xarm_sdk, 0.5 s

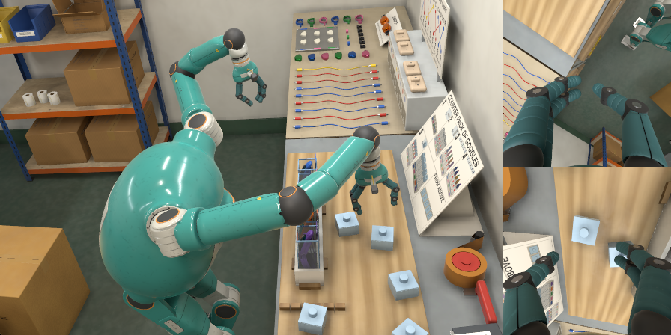R 609 -10 154, 14 0 -99, -99 -9 -14, 84, tips 0 -51 145, 12 50 147, -12 50 147. L 228 422 269, 18 0 -98, -85 -50 -16, 16, tips 0 17 145, 12 -16 146, -12 -16 147. Base. Camera 464 -1205 1220, -13 79 -60, 99 9 -11
right.set_servo_cartesian([609.0, -9.9, 153.6, -171.8, -1.0, -84.7])
right.set_gripper_position(564)
right.move_thumb(0.0, -51.2, 145.4)
right.move_index(11.5, 49.6, 146.8)
right.move_middle(-11.5, 49.6, 146.5)
left.set_servo_cartesian([227.6, 421.7, 268.7, -170.9, -4.9, -60.5])
left.set_gripper_position(110)
left.move_thumb(0.0, 17.1, 145.0)
left.move_index(11.5, -16.5, 146.2)
left.move_middle(-11.5, -16.3, 146.5)
base.move(0.0, 0.0, 0.0)

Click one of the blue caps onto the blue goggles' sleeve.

right.set_servo_cartesian([630.3, -18.8, 97.7, -180.6, -0.1, -97.1])
right.set_gripper_position(567)
right.move_thumb(0.0, -51.4, 145.4)
right.move_index(11.5, 50.0, 146.8)
right.move_middle(-11.5, 50.0, 146.5)
left.set_servo_cartesian([227.6, 421.9, 268.5, -170.9, -4.9, -60.5])
left.set_gripper_position(108)
left.move_thumb(0.0, 17.2, 145.0)
left.move_index(11.5, -15.8, 146.2)
left.move_middle(-11.5, -16.0, 146.5)
base.move(0.0, 0.2, 0.0)
